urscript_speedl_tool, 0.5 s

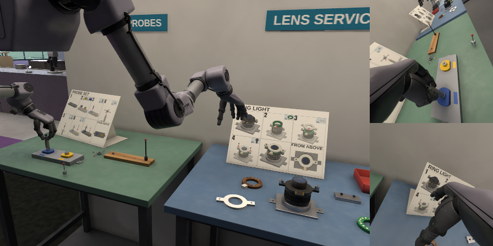R 189 279 1034, 0 100 7, 71 -5 70, 96, tips 15 -12 123, 26 105 124, 5 106 125, -16 106 122, -40 102 103. L -665 418 1152, -1 100 1, -98 -1 -21, 10, tips 15 -34 124, 21 -58 125, 5 -59 125, -12 -43 56, -28 -40 50. Base. Camera 1399, 1 28 96, 100 -2 0

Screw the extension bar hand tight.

speedl(in_tool([0.000, 0.000, 0.000, 0.00, 0.00, 0.00]), a=5) # right
rq_move(0) # right
set_thumb([0.000, 0.000, 0.000]) # right
set_index([0.000, 0.000, 0.000]) # right
set_middle([0.000, 0.000, 0.000]) # right
set_ring([0.000, 0.000, 0.000]) # right
set_little([0.000, 0.000, 0.000]) # right
speedl(in_tool([0.000, 0.001, -0.001, 0.01, 0.00, 0.98]), a=5) # left
rq_move(255) # left
set_thumb([-0.002, 0.019, 0.009]) # left
set_index([0.002, -0.008, 0.004]) # left
set_middle([0.000, -0.009, 0.005]) # left
set_ring([0.000, 0.000, 0.000]) # left
set_little([0.000, 0.000, 0.000]) # left
set_base([0.000, 0.000, 0.000])
